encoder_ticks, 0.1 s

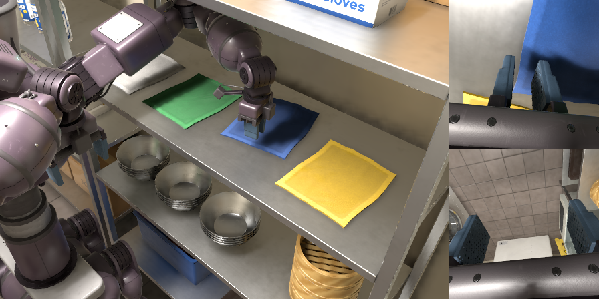R joints 110 33 -54 118 -68 103 -67, 385 52 1228, 0 0 -100, 0 100 0, 94. L joints -51 108 60 109 106 -82 33, 475 498 1107, 0 -1 -100, -20 98 -1, 24. Torso joints 215. Camera 1044 -220 1817, -52 55 -65, 73 69 0
3300,2424,1435,3386,1270,3218,1284,94,1466,3280,2735,3283,3254,1117,2426,24,215

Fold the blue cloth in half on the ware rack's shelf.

3300,2424,1435,3386,1270,3218,1284,94,1467,3279,2736,3285,3254,1117,2426,24,215
